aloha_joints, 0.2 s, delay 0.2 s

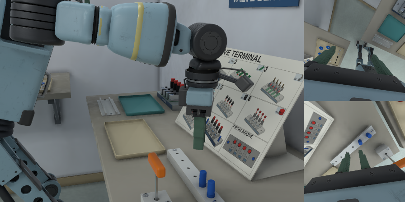R joints 97 100 -84 85 -86 81 -155, 308 -693 116, 0 1 -100, -65 -76 0, 27. L joints 10 127 45 121 -45 92 -129, 330 279 391, 0 0 -100, 0 -100 0, 110. Torso joints 443. Base. Camera -52 -1196 381, 42 86 -28, 90 -44 -1
[0.170, 2.223, 0.782, 2.112, -0.781, 1.601, -2.253, 1.00, 1.686, 1.750, -1.463, 1.485, -1.504, 1.418, -2.705, 0.25, 0.443, 0.000, 0.000, 0.000]

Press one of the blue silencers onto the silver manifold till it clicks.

[0.170, 2.222, 0.781, 2.112, -0.781, 1.602, -2.253, 1.00, 1.638, 1.726, -1.518, 1.375, -1.472, 1.317, -2.784, 0.25, 0.443, 0.000, 0.000, 0.000]
